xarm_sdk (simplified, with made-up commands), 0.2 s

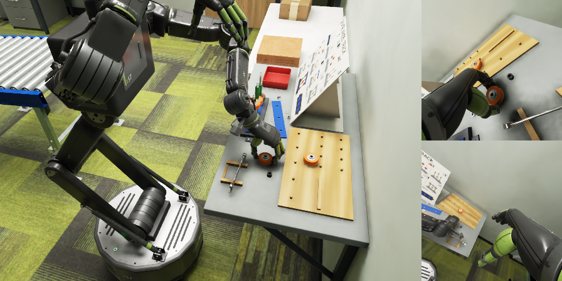R 405 -136 1281, 0 0 -100, 100 0 0, 96, tips 15 -12 123, 21 106 124, 4 106 125, -13 107 122, -28 104 102. L 532 -20 819, 0 0 -100, -100 0 0, 44, tips 15 -16 124, 24 -75 126, 6 -75 126, -10 -42 57, -22 -42 52. Base. Camera 595 -816 1599, -22 71 -67, 96 27 -3
right.set_servo_cartesian([405.1, -136.1, 1281.2, -179.9, -0.1, 89.9])
right.set_gripper_position(850)
right.move_thumb(15.0, -12.0, 123.1)
right.move_index(21.1, 105.6, 124.2)
right.move_middle(4.0, 106.2, 125.3)
right.move_ring(-12.5, 106.7, 121.6)
right.move_little(-28.1, 104.4, 102.2)
left.set_servo_cartesian([532.3, -19.5, 819.4, -179.9, 0.0, -89.9])
left.set_gripper_position(390)
left.move_thumb(15.2, -15.6, 124.5)
left.move_index(23.7, -74.8, 126.5)
left.move_middle(6.0, -74.6, 125.6)
left.move_ring(-10.0, -42.3, 56.8)
left.move_little(-21.7, -41.7, 51.8)
base.move(0.0, 0.0, 0.0)

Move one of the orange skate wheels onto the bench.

right.set_servo_cartesian([405.1, -136.0, 1281.4, -179.9, 0.0, 89.9])
left.set_servo_cartesian([532.4, -19.3, 818.8, -180.0, 0.0, -89.9])
left.set_gripper_position(536)
left.move_thumb(15.2, -5.6, 124.5)
left.move_index(23.7, -87.8, 125.5)
left.move_middle(6.0, -86.6, 125.6)
left.move_ring(-10.0, -41.3, 58.8)
left.move_little(-21.7, -40.7, 53.8)
